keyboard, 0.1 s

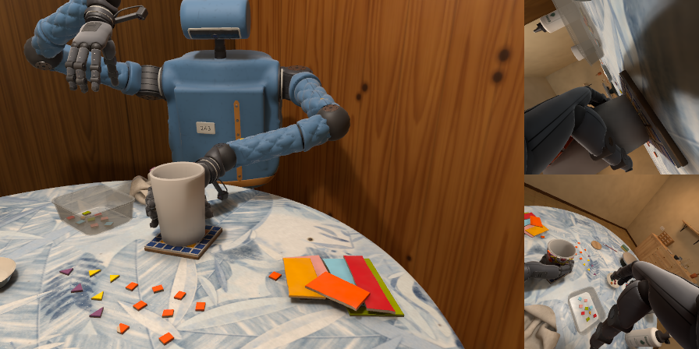R -362 69 836, 0 100 0, -6 0 -100, 96, tips 17 -13 122, 29 106 124, 6 107 125, -18 107 121. L -166 317 662, 19 24 -95, 98 0 20, 92, tips 17 9 123, 28 -100 125, 6 -98 125, -17 -100 121. Camera 1140, 0 33 94, 100 0 0

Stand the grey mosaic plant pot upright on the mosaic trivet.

L> x1 index 0 -1 0 middle 0 -2 0 ring 0 -1 0
